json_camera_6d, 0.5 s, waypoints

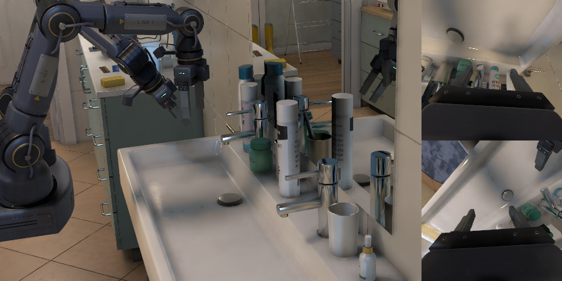R -44 -81 1799, 6 95 32, 36 -32 88, 78. L -87 -66 2012, 57 70 44, -34 -29 90, 86. Camera 792, -6 -94 -32
{"right": {"position": [-0.044, -0.081, 1.799], "rotation": [-0.930, -0.059, 0.362, 0.361, -0.318, 0.877], "gripper": 0.078}, "left": {"position": [-0.087, -0.066, 2.012], "rotation": [-0.752, 0.655, -0.069, -0.336, -0.290, 0.896], "gripper": 0.086}}

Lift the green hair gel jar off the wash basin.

{"right": {"position": [-0.009, -0.083, 1.843], "rotation": [-0.579, -0.225, 0.783, 0.812, -0.239, 0.532], "gripper": 0.078}, "left": {"position": [0.043, 0.037, 1.946], "rotation": [-0.301, 0.943, 0.139, -0.427, -0.263, 0.865], "gripper": 0.086}}
